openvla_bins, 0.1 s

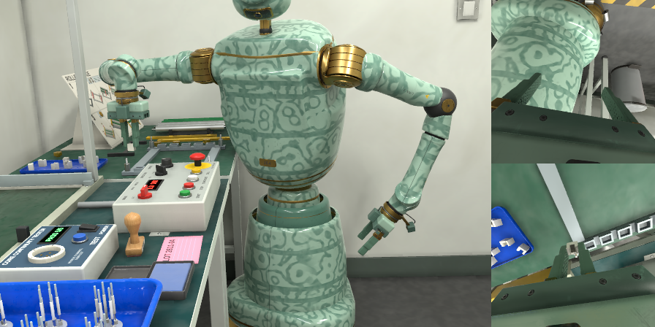R -336 -61 1543, 3 97 26, 97 3 -24, 19. L 369 251 1663, -58 74 33, -19 26 -94, 110. Base. Camera 1165, -4 -97 -25

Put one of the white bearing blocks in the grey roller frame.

133 131 119 127 120 125 23 128 128 128 128 128 128 255 128 128 128
